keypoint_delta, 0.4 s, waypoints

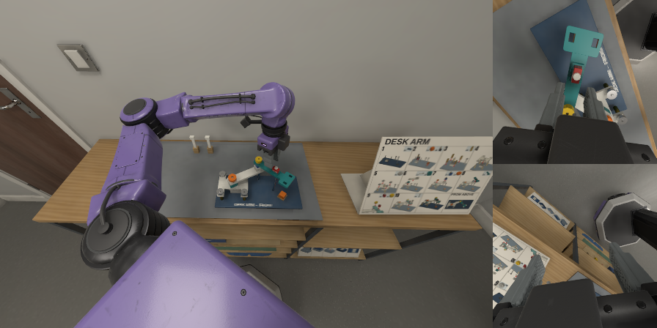R 468 317 21, 0 100 0, -64 0 -77, 94. L 85 426 352, 8 100 -6, -61 0 -79, 30. Base. Head 34 52. Camera 618, 0 78 62, 100 0 0

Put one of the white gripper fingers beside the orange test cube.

R499500500 L379505576493502507468502521 B500500500
